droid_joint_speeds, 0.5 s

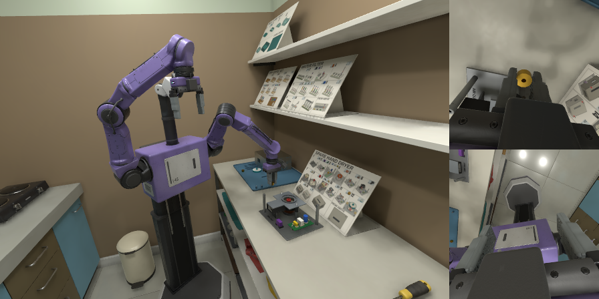R joints 169 8 52 60 59 -164 118, 351 -74 598, 0 0 -100, 0 -100 0, 94. L joints 141 -15 -42 124 66 -54 102, 366 424 121, -1 1 -100, 36 93 0, 23. Torso joints 785. Base. Camera 975 -497 682, -70 65 -30, 70 71 -8

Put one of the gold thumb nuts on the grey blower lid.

[0.00, 0.00, 0.00, 0.01, 0.00, 0.00, 0.00, 0.00, 0.02, 0.12, 0.26, -0.33, -0.33, 0.03, 1.15, 0.82, 0.000, 0.000, 0.000, 0.000]
